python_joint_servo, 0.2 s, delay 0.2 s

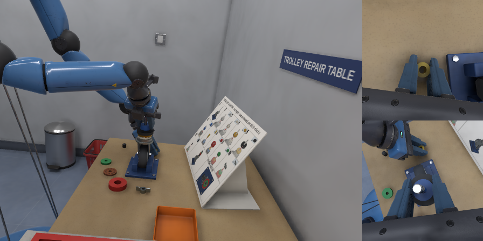R joints -10 5 90 29 -75 122, 513 -29 195, 24 52 -82, 91 -42 0, 33. L joints -9 17 37 24 -22 145, 575 103 19, 53 -24 -82, -42 -91 0, 20. Torso joints 845. Base. Camera 420 -837 499, 24 91 -33, 97 -22 12
right.servo_j([-0.183, 0.080, 1.568, 0.508, -1.302, 2.135])
right.gripper.move(0.033)
left.servo_j([-0.156, 0.305, 0.654, 0.416, -0.391, 2.522])
left.gripper.move(0.020)
torso.move(0.845)
base.move(0.000, 0.000, 0.000)

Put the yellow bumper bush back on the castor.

right.servo_j([-0.185, 0.078, 1.557, 0.508, -1.287, 2.128])
right.gripper.move(0.047)
left.servo_j([-0.148, 0.229, 0.862, 0.348, -0.522, 2.596])
left.gripper.move(0.000)
